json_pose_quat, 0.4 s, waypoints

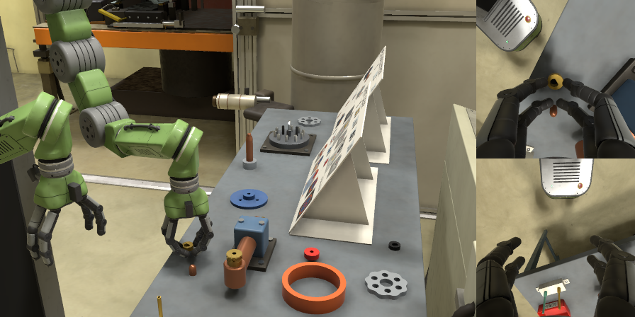R 390 -103 130, 0 0 -100, 0 100 0, 108, tips 18 -62 147, 18 62 147, -18 62 147, -18 -62 147. L 499 117 32, 0 0 -100, 65 76 0, 21, tips 18 18 146, 18 -20 146, -18 -11 143, -18 9 143. Base. Camera 1186 -630 699, -54 74 -41, 81 58 -2
{"right": {"position": [0.390, -0.103, 0.130], "rotation": [0.002, 0.000, -1.000, 0.000], "gripper": 0.108, "thumb": [0.018, -0.062, 0.147], "index": [0.018, 0.062, 0.147], "middle": [-0.018, 0.062, 0.147], "ring": [-0.018, -0.062, 0.147]}, "left": {"position": [0.499, 0.117, 0.032], "rotation": [0.001, -0.345, -0.939, -0.001], "gripper": 0.021, "thumb": [0.018, 0.018, 0.146], "index": [0.018, -0.020, 0.146], "middle": [-0.018, -0.011, 0.143], "ring": [-0.018, 0.009, 0.143]}, "base": [0.000, 0.000, 0.000]}

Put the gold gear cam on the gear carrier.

{"right": {"position": [0.449, -0.128, 0.151], "rotation": [-0.002, -0.008, -1.000, 0.000], "gripper": 0.090, "thumb": [0.018, -0.054, 0.147], "index": [0.018, 0.050, 0.147], "middle": [-0.018, 0.050, 0.147], "ring": [-0.018, -0.050, 0.147]}, "left": {"position": [0.474, 0.197, 0.111], "rotation": [0.001, -0.065, -0.998, -0.001], "gripper": 0.007, "thumb": [0.018, 0.012, 0.144], "index": [0.018, -0.011, 0.143]}}
